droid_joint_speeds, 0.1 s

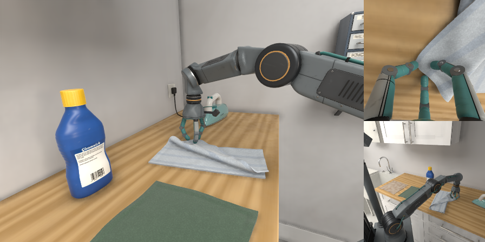R joints -23 63 39 -26 92 -114, 693 270 17, 2 2 -100, -33 94 2, 31, tips 0 -23 147, 20 12 146, -21 13 146. Torso joints 499. Camera 29 522 304, 92 -28 -28, -31 -95 -6

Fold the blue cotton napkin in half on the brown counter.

[-0.01, -0.08, 0.19, 0.06, -0.15, 0.07, 0.84, 0.000, 0.018, -0.001, -0.018, -0.005, -0.002, 0.000, 0.000, 0.000, 0.000]
